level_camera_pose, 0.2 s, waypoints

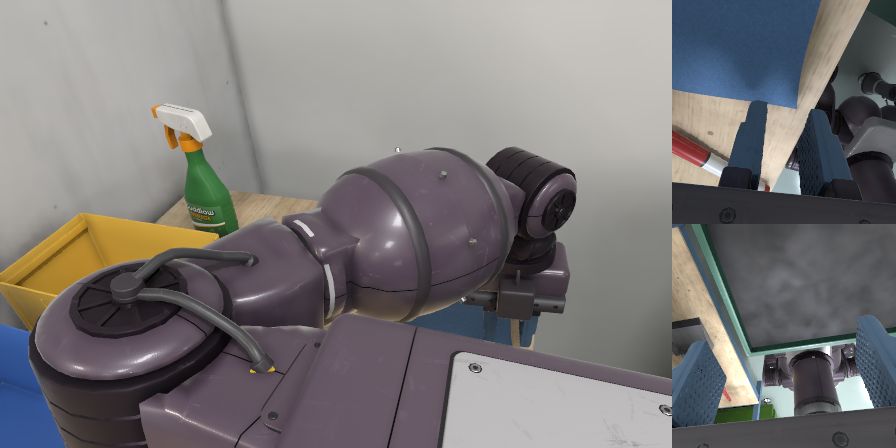R 588 298 365, 0 100 0, 93 0 -36, 94. L 144 434 392, 0 100 0, 97 0 -25, 26. Camera 1385, -6 57 82, 99 11 0
R647574341500600500593500464094 L536608348500600500597500475026

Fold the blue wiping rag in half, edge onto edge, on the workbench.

L536610348500600500598500480026
